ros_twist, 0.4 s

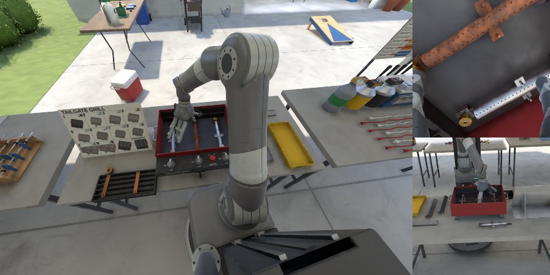R 552 122 121, -10 11 -99, -75 65 14, 152, tips 0 -92 176, 30 125 157, 0 91 178, -30 124 157. Base. Head -15 55. Camera 9 138 774, 55 -15 -82, -26 -97 0

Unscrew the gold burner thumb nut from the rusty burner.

twist: {linear: {x: -0.003, y: -0.017, z: 0.000}, angular: {x: 0.00, y: 0.00, z: 0.00}}
gripper: {position: 0.143}
thumb: {thumb_x: 0.000, thumb_y: 0.000, thumb_z: 0.000}
index: {index_x: 0.000, index_y: 0.000, index_z: 0.000}
middle: {middle_x: 0.000, middle_y: 0.000, middle_z: 0.000}
ring: {ring_x: 0.000, ring_y: 0.000, ring_z: 0.000}
cmd_vel: {linear: {x: 0.000, y: 0.000}, angular: {z: 0.000}}
head: {pan: 0.00, tilt: 0.00}
